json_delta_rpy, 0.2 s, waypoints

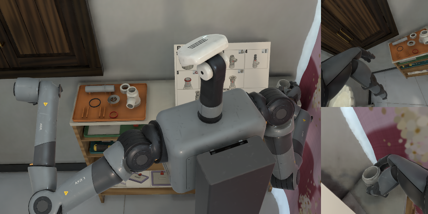R 419 -555 51, 88 2 -47, 2 -100 0, 52, tips 17 14 123, 27 82 125, 6 83 124, -13 42 57. L 439 461 335, 0 0 -100, -100 -2 0, 96, tips 17 13 122, 29 -106 123, 6 -107 125, -13 -40 67. Base. Camera -551 308 1325, 63 -18 -75, -33 -94 -6

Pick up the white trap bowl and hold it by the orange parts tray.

{"right": {"position": {"x": -15.4, "y": 10.1, "z": 42.9}, "rotation": {"roll": 0.0, "pitch": 0.0, "yaw": 5.0}, "grip": 0.39, "thumb": {"thumb_x": 3.7, "thumb_y": 35.3, "thumb_z": -9.6}, "index": {"index_x": -0.9, "index_y": -17.3, "index_z": -2.4}, "middle": {"middle_x": 0.0, "middle_y": -21.8, "middle_z": -5.2}, "ring": {"ring_x": 0.2, "ring_y": -0.8, "ring_z": 0.5}}, "left": {"position": {"x": 36.5, "y": -21.0, "z": -41.1}, "rotation": {"roll": 0.2, "pitch": -0.5, "yaw": 2.0}, "thumb": {"thumb_x": 0.0, "thumb_y": -4.0, "thumb_z": 1.0}, "index": {"index_x": 0.0, "index_y": 2.0, "index_z": 1.0}, "middle": {"middle_x": 0.0, "middle_y": 2.0, "middle_z": 0.0}, "ring": {"ring_x": 0.2, "ring_y": 0.0, "ring_z": -0.1}}}
